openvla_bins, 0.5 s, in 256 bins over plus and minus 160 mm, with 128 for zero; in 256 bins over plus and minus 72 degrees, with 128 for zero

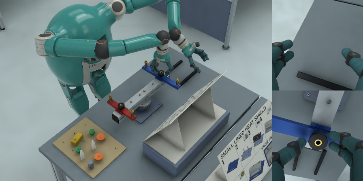R 136 -99 2023, 2 69 73, -92 -27 28, 41, tips 0 -30 145, 12 28 146, -12 28 147. L 372 -148 2134, 68 69 24, -46 66 -59, 90, tips 0 54 146, 12 -53 147, -12 -53 146. Base. Camera 1560, -3 -69 -73

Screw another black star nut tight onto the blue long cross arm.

128 127 129 126 58 54 82 128 128 128 128 128 128 128 128 128 128 128 128 128 128 128 182 128 128 128 128 128 128 128 128 128 128 128 128
